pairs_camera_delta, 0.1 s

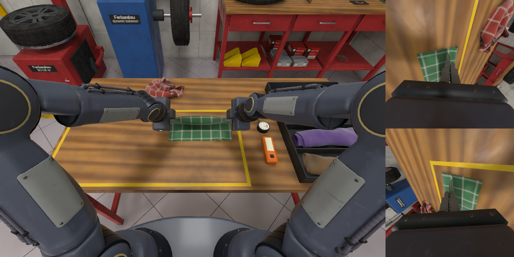R 146 -39 716, -21 10 97, 0 99 -10, 2. L -87 -38 713, 21 10 97, 0 -99 10, 2. Base. Head 0 52. Camera 616, 0 -61 -79

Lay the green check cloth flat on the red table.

R: position x=+0 y=+18 z=+1 rotation rx=+3.9 ry=+0.0 rz=+0.0 grip=-2 | L: position x=+0 y=+18 z=+1 rotation rx=+3.7 ry=+0.0 rz=+0.0 grip=-2 | base forward=+0 left=+0 turn_left=+0.0
